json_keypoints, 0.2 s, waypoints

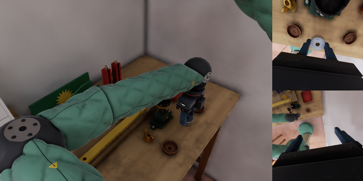R 504 -542 680, 0 0 -100, 0 -100 0, 110. L 553 -260 87, 0 1 -100, -2 -100 -1, 48. Camera 352 269 668, 50 -59 -64, -77 -64 -2
{"right": {"points": [504.7, -542.1, 799.7, 504.3, -476.9, 679.8, 504.4, -606.9, 679.6]}, "left": {"points": [552.3, -260.4, 206.7, 551.8, -293.5, 86.5, 553.4, -225.9, 86.9]}}

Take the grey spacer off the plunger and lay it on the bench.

{"right": {"points": [503.4, -541.5, 800.7, 503.3, -476.5, 680.8, 503.3, -606.5, 680.7]}, "left": {"points": [552.5, -258.2, 151.4, 552.3, -286.8, 31.4, 553.8, -229.0, 31.5]}}
